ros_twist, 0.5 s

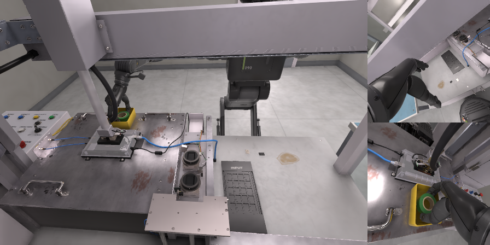R 423 -640 988, 0 0 -100, 91 -42 0, 55, tips 15 13 125, 24 82 125, 6 82 125, -10 42 56, -22 42 51. L 301 -24 1278, 0 0 -100, -100 0 0, 96, tips 15 12 123, 21 -106 124, 4 -106 125, -13 -107 122, -28 -104 102. Camera 1096 -268 1488, -78 -11 -62, -9 99 -6

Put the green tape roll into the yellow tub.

right_twist: {linear: {x: 0.001, y: 0.000, z: -0.025}, angular: {x: 0.00, y: 0.00, z: 0.00}}
right_gripper: {position: 0.040}
right_thumb: {thumb_x: 0.000, thumb_y: 0.000, thumb_z: 0.000}
right_index: {index_x: 0.000, index_y: 0.000, index_z: 0.000}
right_middle: {middle_x: 0.000, middle_y: 0.000, middle_z: 0.000}
right_ring: {ring_x: 0.000, ring_y: 0.000, ring_z: 0.000}
right_little: {little_x: 0.000, little_y: 0.000, little_z: 0.000}
left_twist: {linear: {x: 0.000, y: 0.000, z: 0.000}, angular: {x: 0.00, y: 0.00, z: 0.00}}
left_gripper: {position: 0.096}
left_thumb: {thumb_x: 0.000, thumb_y: 0.000, thumb_z: 0.000}
left_index: {index_x: 0.000, index_y: 0.000, index_z: 0.000}
left_middle: {middle_x: 0.000, middle_y: 0.000, middle_z: 0.000}
left_ring: {ring_x: 0.000, ring_y: 0.000, ring_z: 0.000}
left_little: {little_x: 0.000, little_y: 0.000, little_z: 0.000}
